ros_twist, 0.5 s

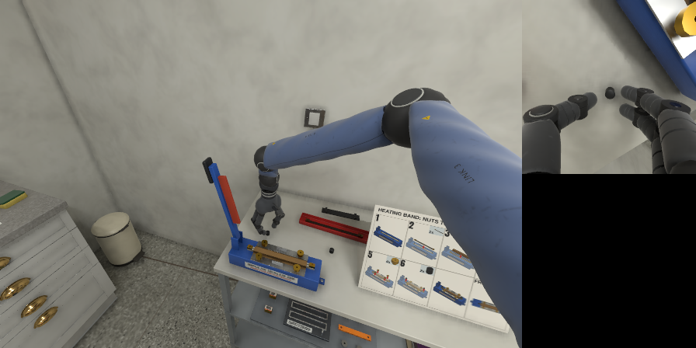R 832 94 48, 1 0 -100, -56 83 -1, 34, tips 0 -30 177, 15 27 178, -15 27 178. Camera 147 12 762, 83 14 -54, 16 -99 0

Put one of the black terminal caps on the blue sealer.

twist: {linear: {x: -0.001, y: -0.005, z: -0.045}, angular: {x: 0.00, y: 0.00, z: 0.00}}
gripper: {position: 0.023}
thumb: {thumb_x: 0.000, thumb_y: 0.010, thumb_z: -0.001}
index: {index_x: 0.000, index_y: -0.009, index_z: -0.001}
middle: {middle_x: 0.000, middle_y: -0.009, middle_z: -0.001}
